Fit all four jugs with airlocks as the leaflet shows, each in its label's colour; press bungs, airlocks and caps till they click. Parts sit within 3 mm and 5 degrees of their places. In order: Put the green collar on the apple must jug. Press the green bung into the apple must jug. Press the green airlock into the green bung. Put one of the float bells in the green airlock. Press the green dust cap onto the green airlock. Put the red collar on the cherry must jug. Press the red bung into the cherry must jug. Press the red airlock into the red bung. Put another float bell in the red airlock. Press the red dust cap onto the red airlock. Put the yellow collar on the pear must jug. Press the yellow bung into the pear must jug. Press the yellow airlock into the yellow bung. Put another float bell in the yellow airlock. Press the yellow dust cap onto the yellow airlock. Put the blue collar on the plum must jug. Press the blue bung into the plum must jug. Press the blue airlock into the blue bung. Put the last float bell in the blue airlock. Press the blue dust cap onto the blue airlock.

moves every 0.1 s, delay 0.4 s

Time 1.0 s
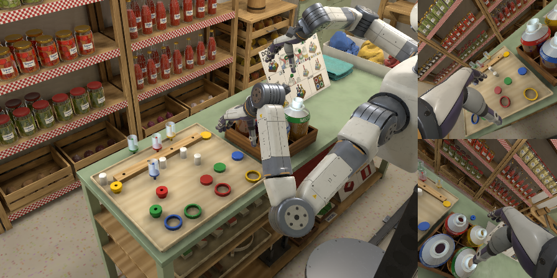C537 R568653566500600500433500574096t515488623i521606624m504606625r487607622l472604602e646626601 L527677490500600500567500426096t515512623i521394624m504394625r487393622l472396602e554683410

hold
R500498500 L500498500
R500492500e500492500 L500492500e500492500
R500484500e500484500 L500484500e500484500
R500477500e500477500 L500477500e500477500
R501473500e500475499 L501473500e498474500
R500473500e500475499 L500473500e498473500
R500474500e500475499 L500474500e498475500
R500479500e500479500 L500479500e500479500
R500480500e500480500 L500481500e501480500
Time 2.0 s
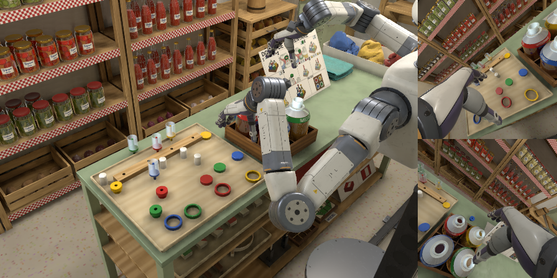C537 R568647566500600500433500574096t515488623i521606624m504606625r487607622l472604602e646620600 L527671490500600500567500426096t515512623i521394624m504394625r487393622l472396602e554677410

R500480500e500479500 L500480500e501480500
R500478500e500478500 L500478500e500478500
R500477500e500477500 L500477500e500477500
R500480500e500479500 L500480500e501479500
R500486500e500482501 L500485500e504485500
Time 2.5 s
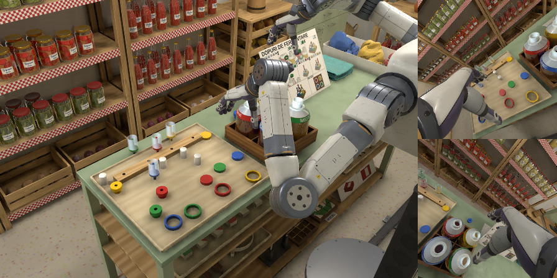C537 R568635566500600500433500574096t515488623i521606624m504606625r487607622l472604602e646608600 L527659490500600500567500426096t515512623i521394624m504394625r487393622l472396602e553665410

R500493500
hold
hold
hold
hold
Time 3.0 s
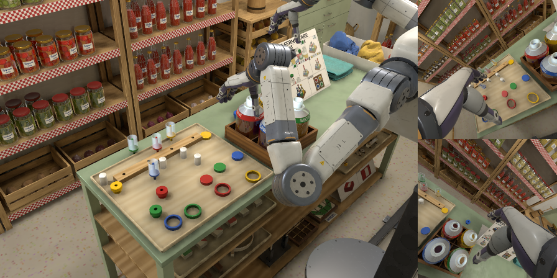C537 R568625566500600500433500574096t515488623i521606624m504606625r487607622l472604602e646598600 L527649490500600500567500426096t515512623i521394624m504394625r487393622l472396602e554654410

hold
L500499500 B500503500
B500512500
B500525500
B500540500
B500552500
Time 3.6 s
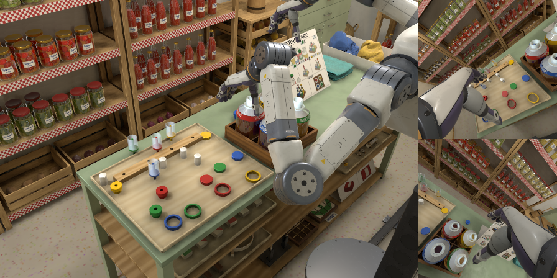C537 R568624566500600500433500574096t515488623i521606624m504606625r487607622l472604602e646597601 L527648490500600500567500426096t515512623i521394624m504394625r487393622l472396602e554654410

B499560500
B499563500
B500563500
B500561499
B500554499
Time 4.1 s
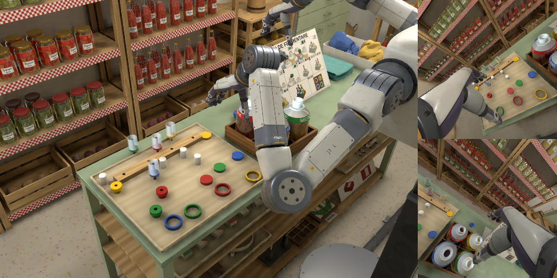C537 R558624557500600500433500574096t515488623i521606624m504606625r487607622l472604602e635597591 L517648481499600500567500426096t515512623i521394624m504394625r487393622l472396602e543654400

B500544500
B500531500
B500516500
B500504495
B500499482
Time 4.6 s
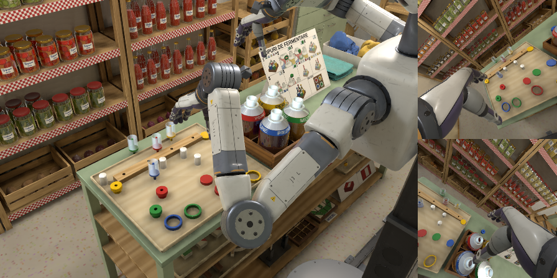C537 R534624535500600500433500574096t515488623i521606624m504606625r487607622l472604602e612597569 L492648459500600500567500426096t515512623i521394624m504394625r487393622l472396602e520654379

B500499464
B500500449
B500501438
B500501431
B500500431
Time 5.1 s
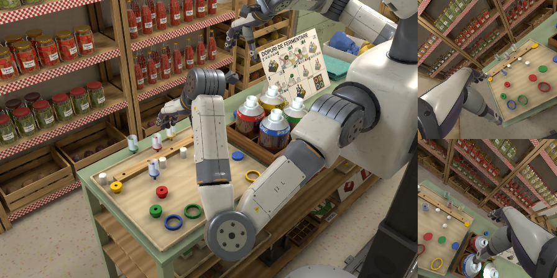C537 R529624531500600500434500576096t515488623i521606624m504606625r487607622l472604602e608597564 L487648456500600500565500424096t515512623i521394624m504394625r487393622l472396602e512654376

B500500437
B500500448
B500500462
B500500481
hold
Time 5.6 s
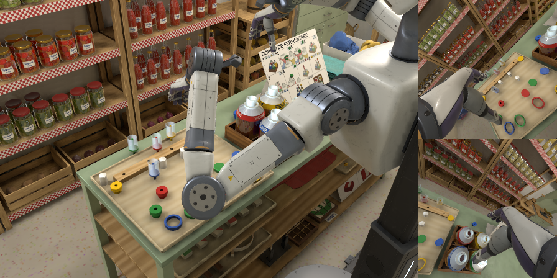C537 R550624551500600500452500588096t515488623i521606624m504606625r487607622l472604602e634597565 L492648486500600500547500412096t515512623i521394624m504394625r487393622l472396602e499654403

hold
hold
hold
hold
hold
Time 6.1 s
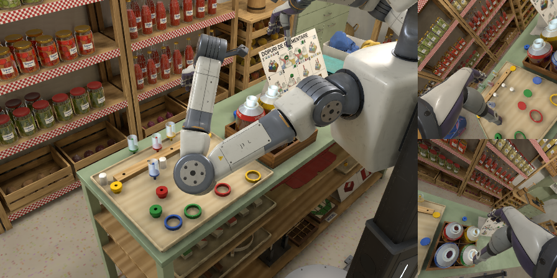C537 R562624559500600500463500593096t515488623i521606624m504606625r487607622l472604602e647597564 L497648502500600500537500407096t515512623i521394624m504394625r487393622l472396602e495654418

Lr500504501
Li501500500m501500500r500524499l501512505
Li502500500m502500500r501558481l505543504
Lr502561455l507563481
Li502500500r503540449l506551455
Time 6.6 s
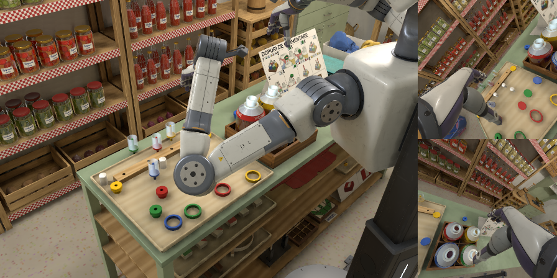C537 R562624559500600500463500593096t515488623i521606624m504606625r487607622l472604602e647597564 L497648501500600500537500407096t515512623i521394624m504394625r487393622l472396602e495654417

Ll502524457
Lr501501487l500502476
Ll501500494
R501501501 L500501499t500492501i500511501m500508500r500500496l501500496
R504504503498501500500e506500502 L499504497t500488501i500515501m500512500
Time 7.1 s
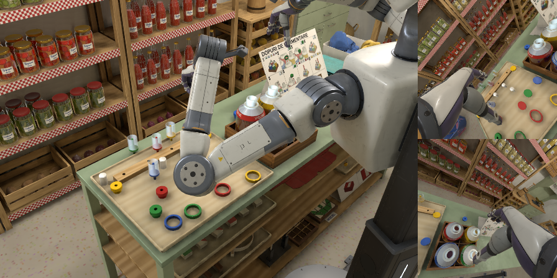C537 R562624559500600500463500593096t515488623i521606624m504606625r487607622l472604602e647597564 L497648501500600500537500407096t515512623i523395624m506394625r489459583l478459587e495654417

R508507506495502501500e512499503 L499509494t500487501m500512500
R513509510493504501500e519499505 L499514490t500495500i500504500m500505500
R517512514490505502500 L498519486t500495500i500501500m500505500e518518484
R521515517488506502500 L496524483t500495500i500503500m500502500l500500499e524518477
R525519520486507502500 L496528480t500498500i500501500
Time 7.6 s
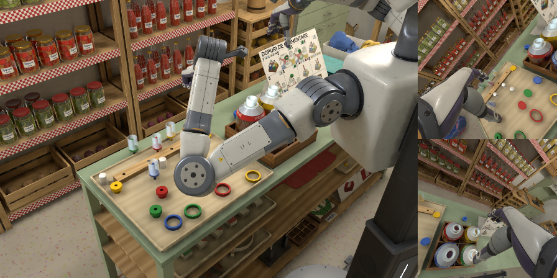C537 R563625559500600499463501593096t515488623i521606624m504606625r487607622l472604602e648597564 L497649501500600500537500407088t515505624i524404626m506400625r490460567l479461561e496655417

R527520520486507502500 L496528479t500499500m500502500
R527521520485507502500 L496528479
R527520520485507503500 L496528479
R527521521485508503500 L496529479
R526521521486508502500 L496529479
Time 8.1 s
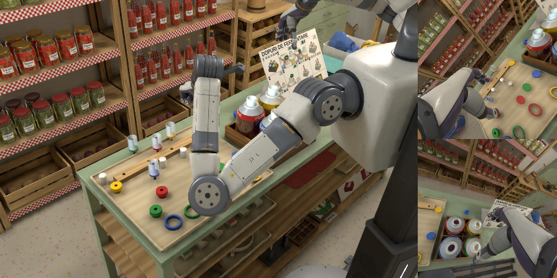C537 R572632565496598482471516594096t515488623i521606624m504606625r487607622l472604602e660602568 L495659494500600500537500407072t515496624i524411625m506408625r490460566l479461559e506665409

R525521521485507502500 L496529479
R526521521485507502500 L496529478
R527521521485507502500 L496529478
R526520520486507502500 L497528478
R525520520486507502500 L497528478
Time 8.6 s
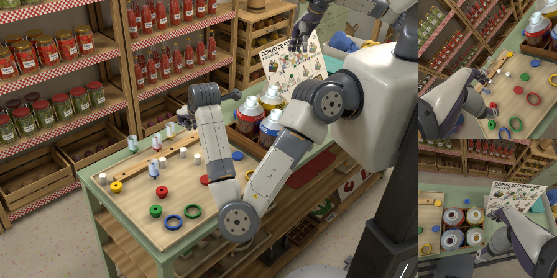C537 R585642574487590459482539590096t515488623i521606624m504606625r487607622l472604602e676613570 L493673483500600500537500407071t515496624i524410626m506410625r490460566l479461559e523676401

R525521520486508502500 L496529479
R526521520486508502500 L496530481
R527521521485507502500 L497530483
R527521520485507503500 L498530485
R526521520486507503500 L499530489
